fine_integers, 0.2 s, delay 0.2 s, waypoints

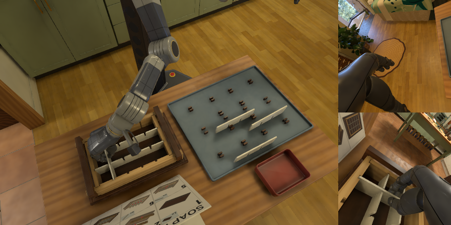R 269 -693 76, -5 -9 -100, -57 -82 10, 0, tips 15 40 124, 23 53 125, 7 54 125, -10 43 56, -22 42 51. L 493 113 266, 0 0 -100, -100 0 0, 96, tips 15 12 123, 21 -106 124, 4 -106 125, -13 -107 122, -28 -104 102. Base. Camera 603 -760 759, -32 40 -86, 83 55 -5
26910,-69263,7637,29043,-9140,-287,0,1454,3950,12364,2311,5279,12533,708,5355,12469,-1037,4290,5583,-2208,4173,5065,49288,11257,26598,22213,-22213,-42,9600,1504,1199,12309,2111,-10567,12423,401,-10620,12530,-1255,-10690,12154,-2815,-10437,10222,0,0,0

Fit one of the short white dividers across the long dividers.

26925,-69212,7016,29060,-9138,-362,78,1642,5651,11666,2097,4277,12125,533,4500,12067,-1051,4318,5576,-2149,4132,5081,49293,11238,26599,22212,-22213,-20,9600,1501,1198,12309,2112,-10567,12423,401,-10620,12530,-1257,-10690,12154,-2817,-10436,10223,-23,6,2
